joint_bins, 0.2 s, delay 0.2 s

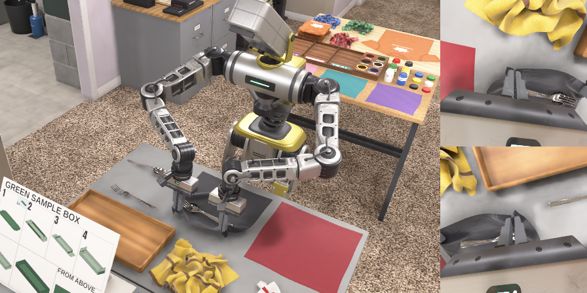R joints 79 21 -93 80 -107 77 -119, 519 -73 874, 15 -1 -99, 1 -100 1, 7. L joints 75 26 -88 83 70 -79 59, 519 103 874, 15 0 -99, 1 -100 0, 2. Torso joints 431. Base. Camera 1433 566 1952, -71 -38 -59, -50 86 5

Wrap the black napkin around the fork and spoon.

129 135 125 152 114 129 148 14 127 138 126 154 112 129 146 0 128 128 128 128
